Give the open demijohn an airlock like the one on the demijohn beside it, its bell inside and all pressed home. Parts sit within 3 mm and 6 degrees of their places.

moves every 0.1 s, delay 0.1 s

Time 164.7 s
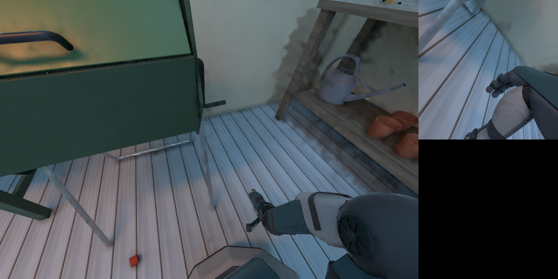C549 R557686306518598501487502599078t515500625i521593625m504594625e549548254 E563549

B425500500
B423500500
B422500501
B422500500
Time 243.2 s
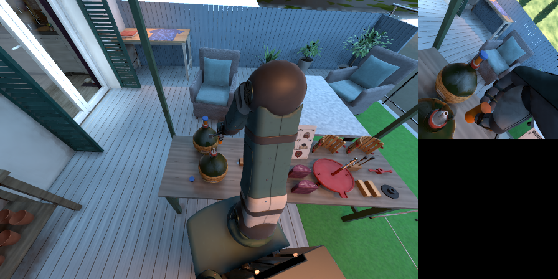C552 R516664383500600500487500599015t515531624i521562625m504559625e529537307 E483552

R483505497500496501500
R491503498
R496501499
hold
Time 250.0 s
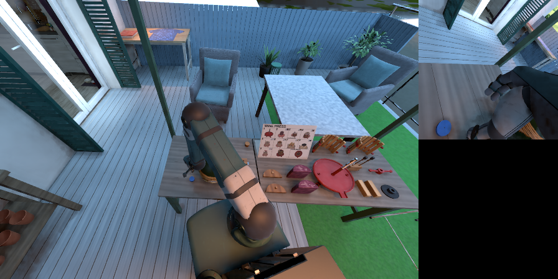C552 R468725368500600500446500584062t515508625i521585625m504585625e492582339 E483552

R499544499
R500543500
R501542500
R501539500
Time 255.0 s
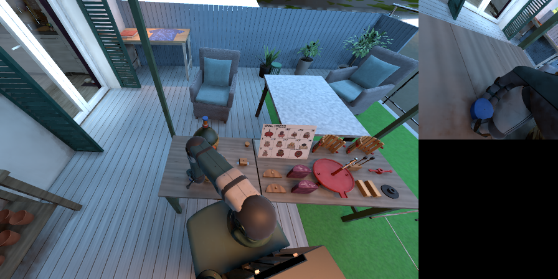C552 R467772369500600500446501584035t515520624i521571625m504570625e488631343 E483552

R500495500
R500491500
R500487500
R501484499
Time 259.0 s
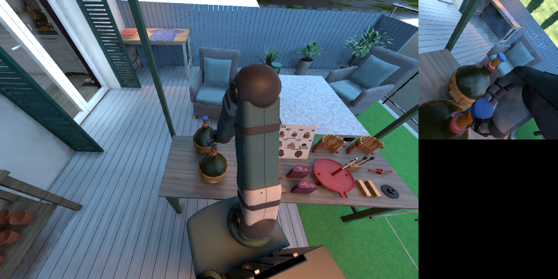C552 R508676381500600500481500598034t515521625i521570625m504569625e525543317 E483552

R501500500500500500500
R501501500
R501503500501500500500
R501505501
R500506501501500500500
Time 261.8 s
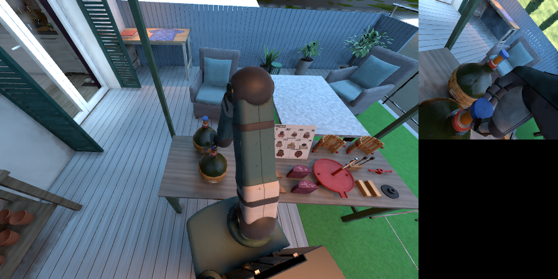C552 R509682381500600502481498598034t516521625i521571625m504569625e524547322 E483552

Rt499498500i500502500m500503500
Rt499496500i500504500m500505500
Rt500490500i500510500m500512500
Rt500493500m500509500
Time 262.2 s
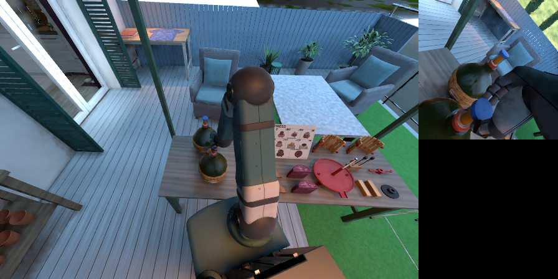C552 R509682381500600502481498598039t515518625i521573625m504572625e524547322 E483552

Rt500496500i500505500
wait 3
R500499500t500501500
R500498500
R500494500
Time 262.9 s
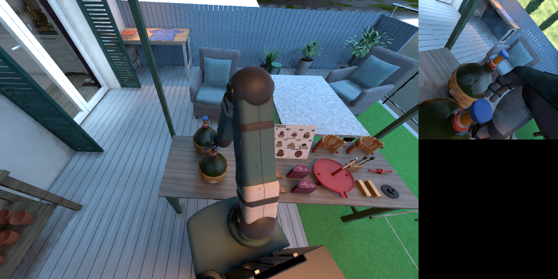C552 R509682381500600502481498598054t515512625i521581625m504581625e524547322 E483552

R500491500499501500500
R500489499
R499490498499500500500
R499493498
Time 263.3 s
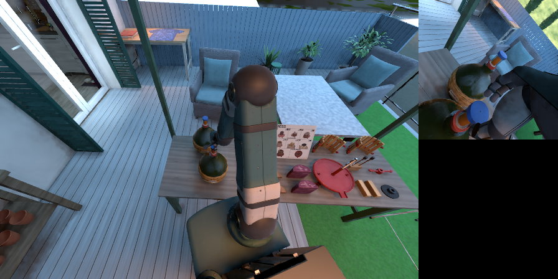C552 R509679381500600501482499598054t515512625i521581625m504581625e525545319 E483552

hold
R500499500499500500500
hold
hold
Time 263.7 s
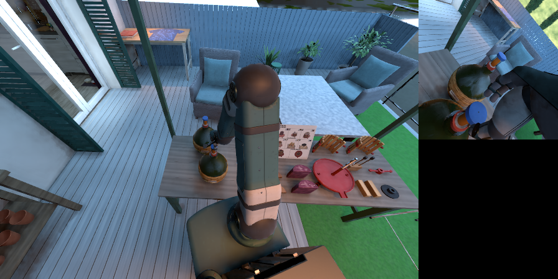C552 R509677381500600500482500598054t515512625i521581625m504581625e525544318 E483552

Rt500501500i500499500m500499500
Rt500505500i500495500m500495500
hold
Rt500505500i500495500m500495500
Rt500504500i500495500m500495500
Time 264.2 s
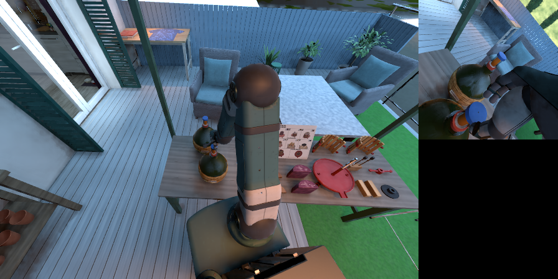C552 R509676381500600500482500598046t515516625i521577625m504577625e525544317 E483552

Rt500504500i500495500m500495500
Rt500504500i500495500m500495500
Rt500505500i500495500m500495500
Rt500505500i500495500m500495500
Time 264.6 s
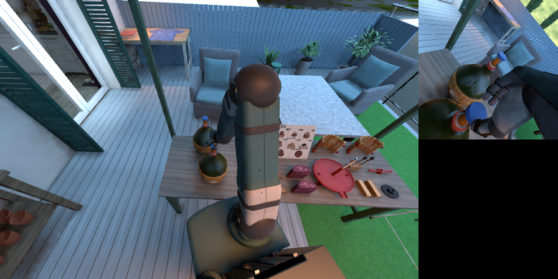C552 R509676381500600500482500598036t515520625i521571625m504571625e525544317 E483552

Rt500505500i500495500m500495500
Rt500505500i500495500m500495500
Rt500506500i500495500m500495500
Rt500506500i500495500m500495500
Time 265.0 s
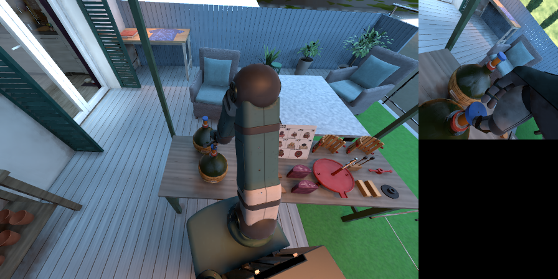C552 R509676381500600500482500598025t515525625i521566625m504566625e525544317 E483552

Rt500505500i500495500m500495500
Rt500506500i500495500m500495500
Rt500506500i500495500m500495500
Rt499506500i500495500m500495500
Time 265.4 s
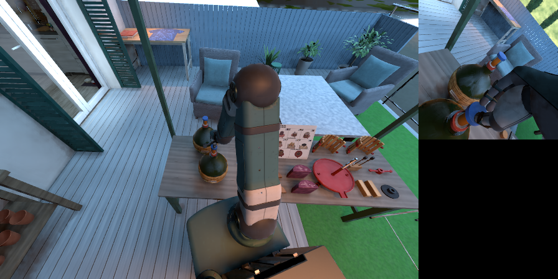C552 R509676381500600500482500598011t516533625i521559626m504559625e525544317 E483552

Rt499506500i500494500m500495500
R500501500t500506500i500494500m500495500
R500504500t501506498i500496499m500498499
R500506500t502519493i499487495m500493497
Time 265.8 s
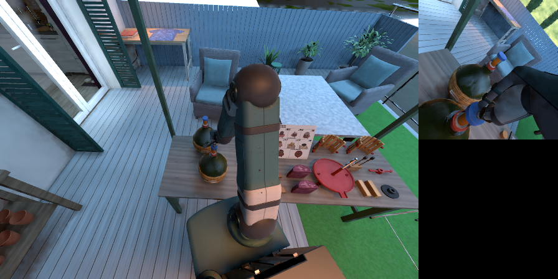C552 R509676381500600500482500598000t515539625i521554626m504554626e525544318 E483552

R500506501t504532484i498479489m500489494
R500505500t506538478i497474485m501487493
R500505500i497474485
R500505500t506529483i497478488m502492495
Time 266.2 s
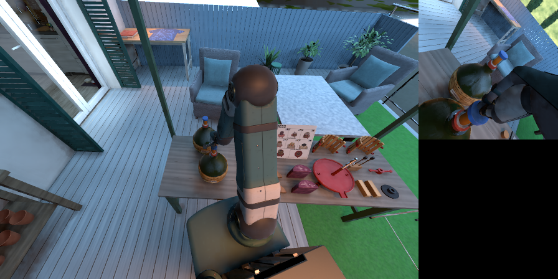C552 R509679381500600500482500598000t514546623i521551625m503549624e524545320 E483552

Rt506525486i497480490m503493496
R500502500t506524487
Rt506526485i497480489m502491495
Rt506529482i496478487m500489494
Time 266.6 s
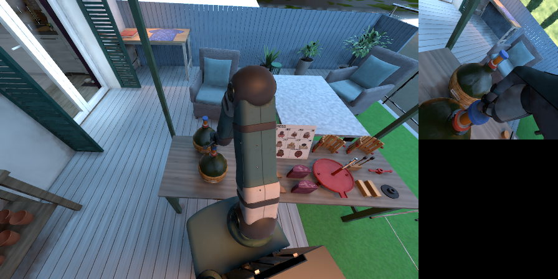C552 R509680381500600500482500598000t514549622i522549625m505549624e524546321 E483552

Rt506528484i496479489m501490495
Rt506526485i497481490m502491495
Rt506531481i497478487m500489494
Rt505529482i496479488
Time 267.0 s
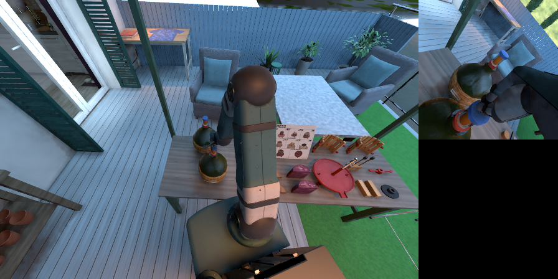C552 R509680381500600500482500598000t514549622i522548624m506549624e524546321 E483552

Rt505523487i497483491m501492495
Rt505518491i498487493m503494497
Rt506519490i498486493
Rt506524486i497482490m502491495
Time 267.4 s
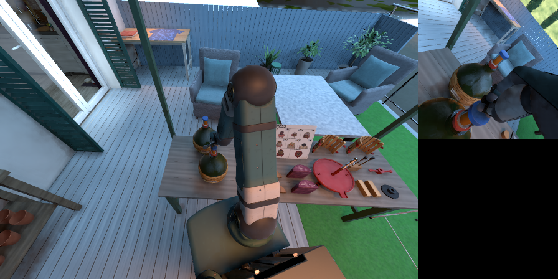C552 R509680381500600500482500598000t513550621i522547624m503549624e524546321 E483552

Rt506527484i497480489m501489494
Rt506529482i497478488m500488494
Rt506528483i497480488m500489494
Rt505518491i498487493m502494497
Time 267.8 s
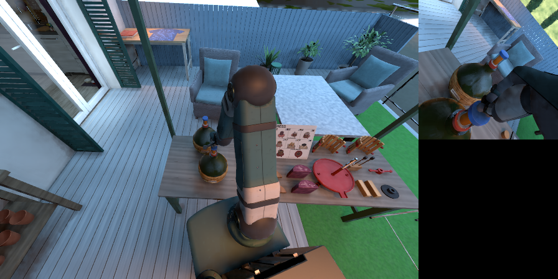C552 R509680381500600500482500598000t513551621i521546624m503548624e524546321 E483552

Rt505520489i498485492m501492496
Rt506528483i497480489m500489494
Rt506525485i498482490m501490495
Rt506524486i498483490
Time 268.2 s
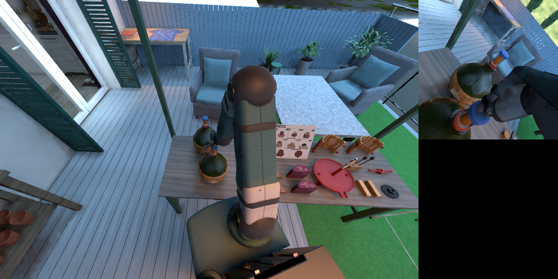C552 R509680381500600500482500598000t513551621i521546624m504549624e524546321 E483552

Rt506522488i498484492m501491496
Rt506519490i498487493m503493497
Rt506518491
Rt505515492i498488494m502494497
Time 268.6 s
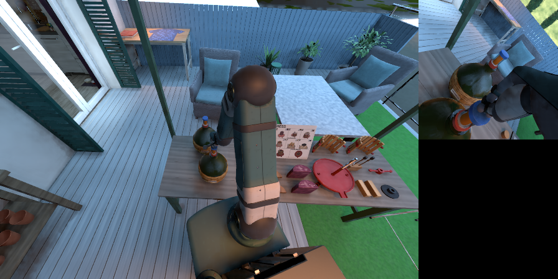C552 R509680381500600500482500598000t513552621i521546624m502549624e524546321 E483552

Rt505522488i497485492m501491496
Rt505523487i497484491m501491495
Rt505522488
Rt505523486i497483490m500490495
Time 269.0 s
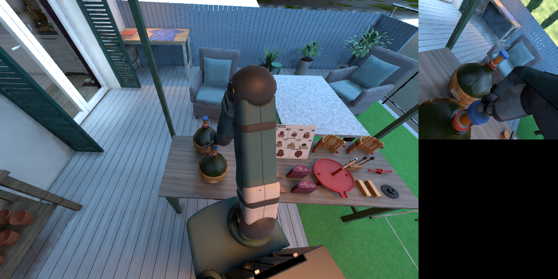C552 R509680381500600500482500598000t514552621i522546624m505549624e524546321 E483552

Rt506528482i497480488m500489494
Rt506526485i497482490m501490495
Rt506520488i498486492m503492496
Rt506519489
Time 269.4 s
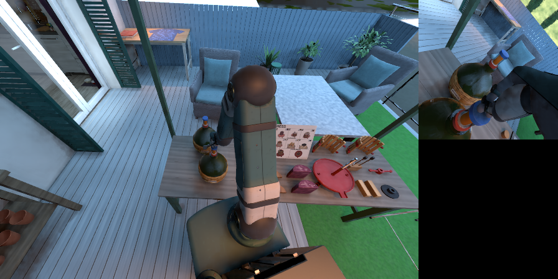C552 R509680381500600500482500598000t513553620i521545623m502548623e524546321 E483552

Rt505521487i497483491m501491495
Rt506526483i497479488m500488494
R499502500t506524485i497481489m501489494
R500504500t505518490i498485492m502492496
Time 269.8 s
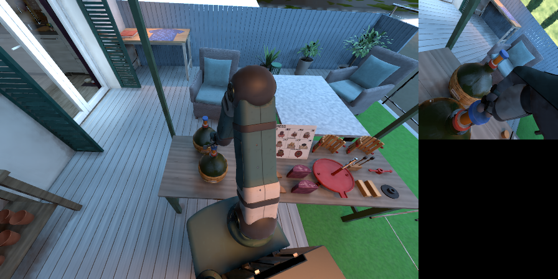C552 R509680381500600500482500598000t513555620i521545623m503548624e524546321 E483552

R500505500t505520488i497484491m501491495
R499505499t505521487i497483490
Rt505525483i497480488m500489494
R499505499
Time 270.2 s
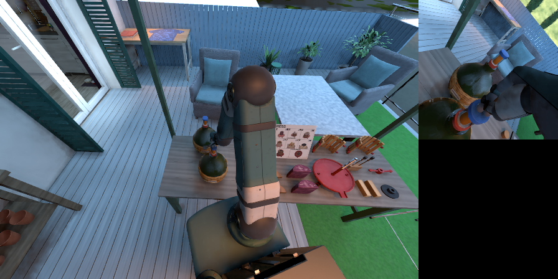C552 R509680381500600500482500598000t515555620i522545623m506548623e524546321 E483552

hold
R500506499t506521487i498484491m502492496
Rt506519489i498486492m502494497
Rt506517490i498487493
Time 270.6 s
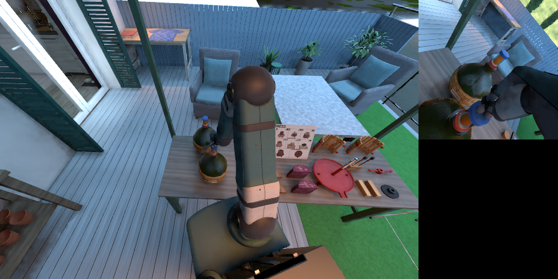C552 R508681381500600501482499598000t513556619i521544622m503546622e524546322 E483552

Rt506518489i498486492
Rt506523485i497483490m501492496
Rt506524484i497482489m501491495
R500506498
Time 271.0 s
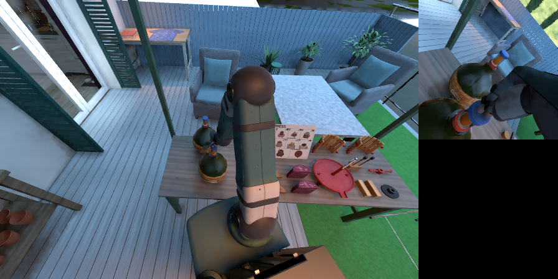C552 R508681381499600501482499598000t514556619i521543622m504546623e524546322 E483552

Rt506522486i498484491m501494496
Rt506520488i498485492m501495497
Rt506521487i498484491m501494497
R500507499i498485491
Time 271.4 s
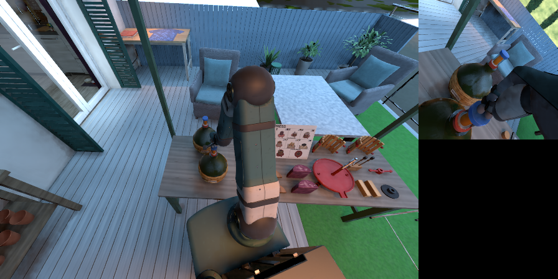C552 R508681381499600501482499598000t513556619i521543622m503544622e524546322 E483552

Rt506517490i498487493m501496498
R501506498t506518489m501496498
hold
Rt505517491i498488494m501497499
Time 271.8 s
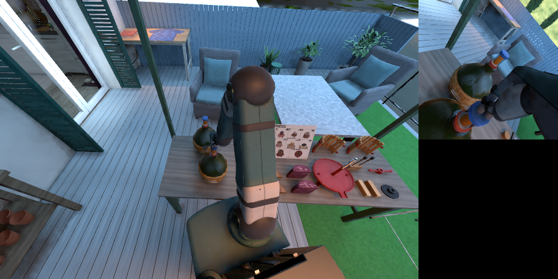C552 R508681381499600501482499598000t513556619i521543622m504544622e524546322 E483552

hold
Rt505514493i498490495m501498499
Rt504509496i499493497m501500500
hold
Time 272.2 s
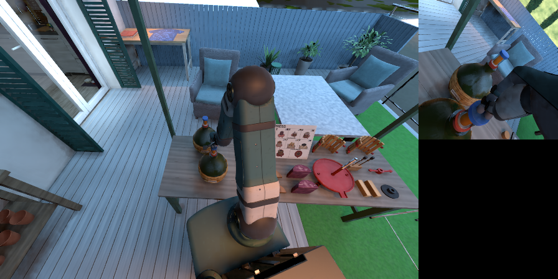C552 R508680381499600501482499598000t514556620i521543623m504544622e524546322 E483552

Rt504511494i498492496m501499499
R500507499t501495502i497504501m500504502
R500506499t503513493i497491495m500498499
Rt507526483i499482489m500496498
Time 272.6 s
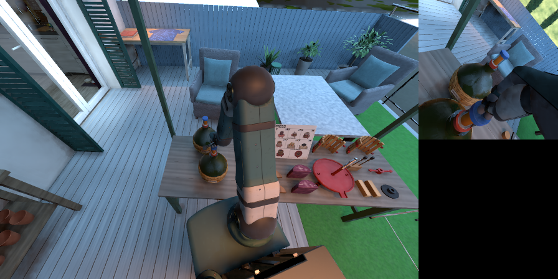C552 R508681381499600500482499598000t513555620i520543622m505542620e524546322 E483552

Ri498483490
Rt506524484
Rt506525483
R501506499
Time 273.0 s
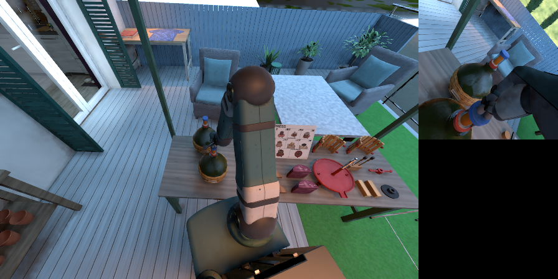C552 R508681381499600500482499598000t514555620i521542622m505541620e524546322 E483552

R501508499
R500509499
R500510498
hold
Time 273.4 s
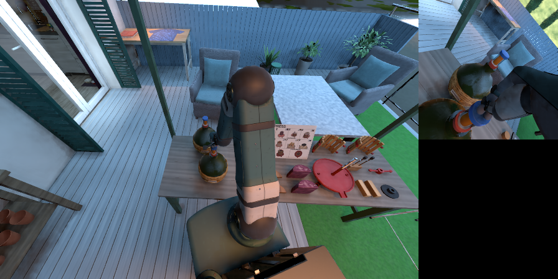C552 R508681382499600501482499598000t514555620i521542621m505541619e524547322 E483552

R501511498
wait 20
R501508497
R501506497
R501504498
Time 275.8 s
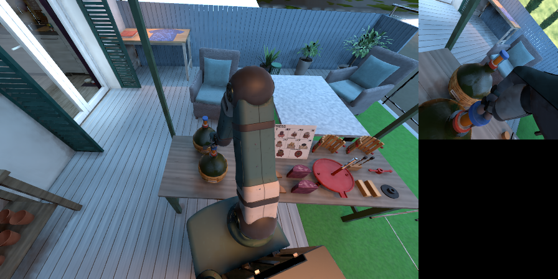C552 R508681382499600501482499598000t514555620i521542621m505541619e524547322 E483552

R501501498
R501497499
R500494500
R500491500
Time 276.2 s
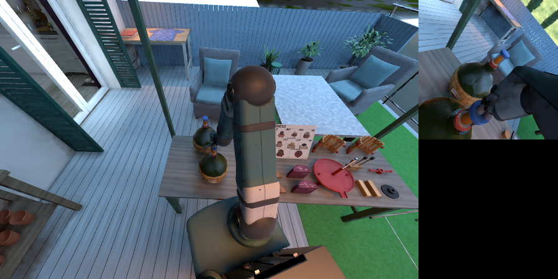C552 R508680381500600500482500598000t514555620i521542622m505541619e524546321 E483552

R500491500
hold
R500499500
R500500500
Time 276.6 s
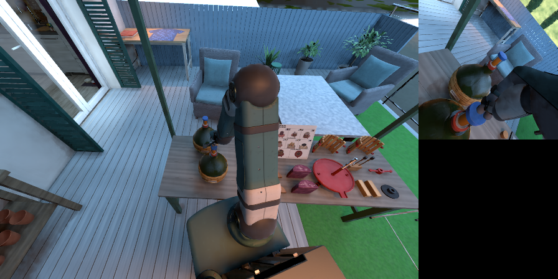C552 R508677381500600500482500598000t514555620i521542622m505541619e525544318 E483552

hold
Rt506524484i498484490m500497499
R500500501500499500500t504511493i499495496m499505502
R499500502500499499500t502481504i502519504m499525506
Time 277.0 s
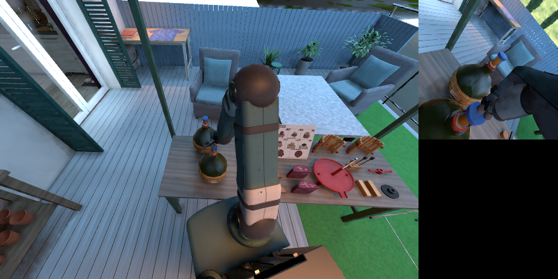C552 R508677381500600500482500598000t514555620i521542622m505541619e525544318 E483552

R499500503t502462506i502533504m498533506
Rt502461507i502534504m499536507
R500501501t501462508i501533505m498533509
R500503500i501532508
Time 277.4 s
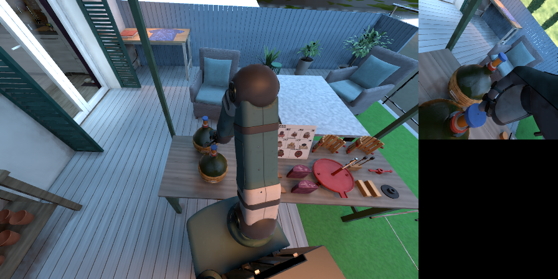C552 R508677382500600500480500598000t514557615i521546618m505547614e524544318 E483552

R500504500i501532508
R500505500i501531508
R500506500
R500506500m499530511
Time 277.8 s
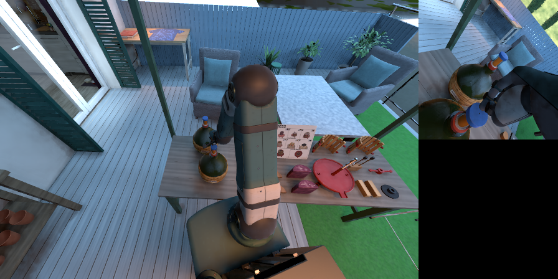C552 R508678382500600500481500598000t514557614i521547617m504548613e524545320 E483552

R500506500i501532509m499529512
R500506500m499529512
R501506500
R501506500i501531508
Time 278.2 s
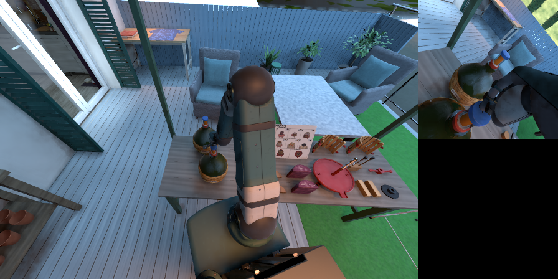C552 R508681382500600500481500598000t514557614i521547617m505548613e524547322 E483552

hold
R500500500i501532509
hold
R500500500
hold
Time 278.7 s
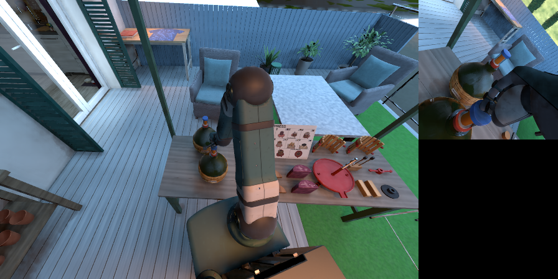C552 R508682382500600500481500598000t514557614i521547617m505548613e524547323 E483552

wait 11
R500496500
R500492500
R499487500
R499485499
R499485500
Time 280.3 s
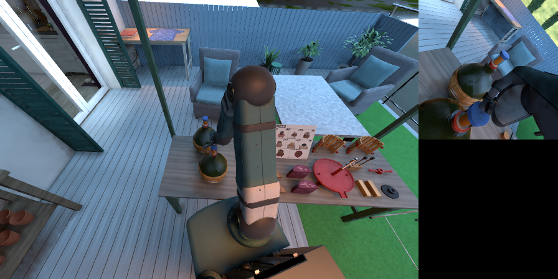C552 R508680382500600500481500598000t514557614i521547617m505548613e524545320 E483552

R500488500500500500500
R500493500
hold
hold
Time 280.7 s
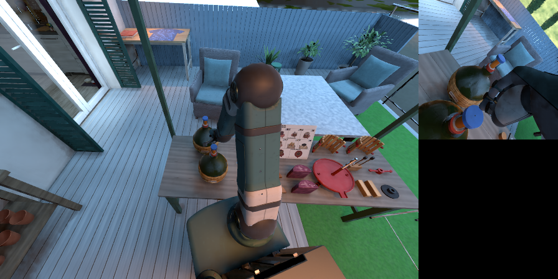C552 R508674382500600500481500598000t514557614i521547617m505548613e525543316 E483552

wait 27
Rt501469511i501521509m499519512
Rt500458510i502527508m499527512
Rt499448511i502543509m498537513
Rt498440510i501545509m498548512
Rt501444511i502546510
Rt498441510i503550509
Ri501549508
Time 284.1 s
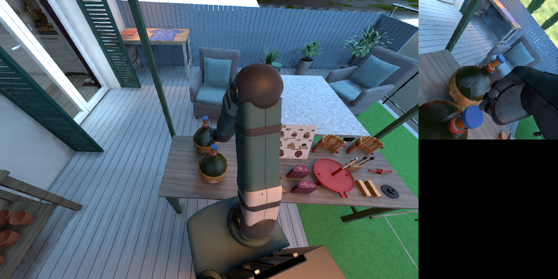C552 R508674381500600500481500598000t514557616i521547618m504550614e525543316 E483552

Ri503549507
Rt501456501i498527498m501530504
Rt503486498m502509500
hold
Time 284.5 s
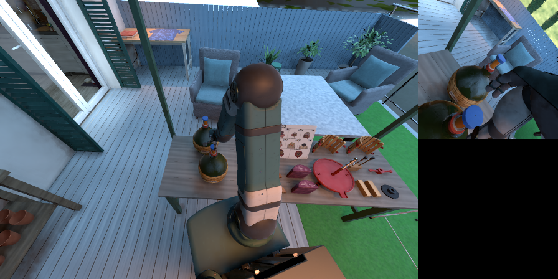C552 R508674381500600500481500598083t513498625i522597626m503595626e525543316 E483552

hold
R500504501t500509500i500489500m500489500
R501508501500501500500t500511500i500488500
R502512502t500511500i500489500m500489500
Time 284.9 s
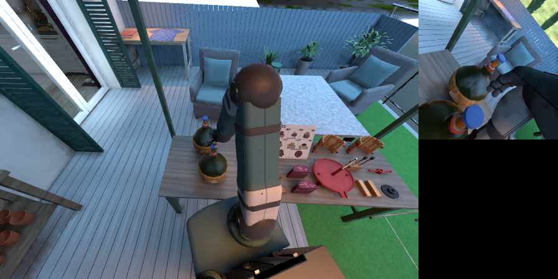C552 R508675382500600500481500598083t515497625i521596626m504595626e525543316 E483552

R502514501t500510500i500491500
R501513500t500503500i500495500m500495500
R500511500t500503500i500496500m500495500
R500508500t500503500
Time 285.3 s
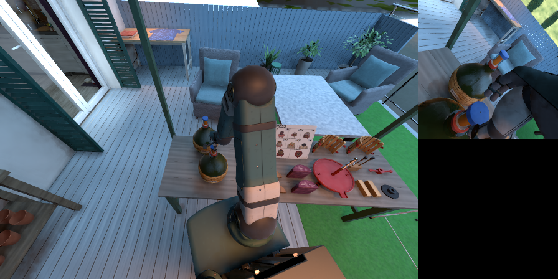C552 R509680382500600500481500598058t515510625i521582626m504584626e524546321 E483552

R501505500
R501502500i500497499m500498499
Rt500508499i500493499m500497499
Rt500501500i500501500m499500500
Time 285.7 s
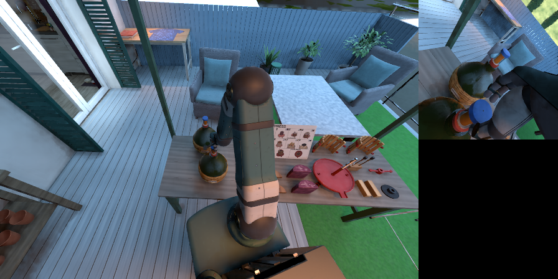C552 R509682382500600500481500598052t515513625i521580625m504580626e524548323 E483552

Rt500499500m500501500
hold
R500502499i500501500m500501500
R500504499
